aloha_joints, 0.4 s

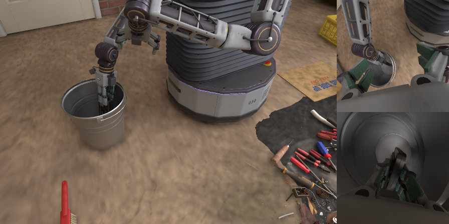R joints 44 -6 -59 24 -142 46 96, 651 -16 202, 23 11 -97, -87 -42 -26, 24. L joints 19 20 -18 102 61 -104 92, 507 113 506, -13 -54 -83, -87 47 -17, 112. Torso joints 5. Camera 769 867 930, -33 -64 -70, -89 46 0
[0.328, 0.351, -0.310, 1.774, 1.057, -1.809, 1.608, 1.00, 0.767, -0.100, -1.032, 0.424, -2.487, 0.807, 1.675, 0.21, 0.005]

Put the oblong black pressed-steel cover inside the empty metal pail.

[0.328, 0.351, -0.310, 1.772, 1.057, -1.808, 1.607, 1.00, 0.771, -0.111, -1.032, 0.401, -2.484, 0.798, 1.668, 0.00, 0.005]
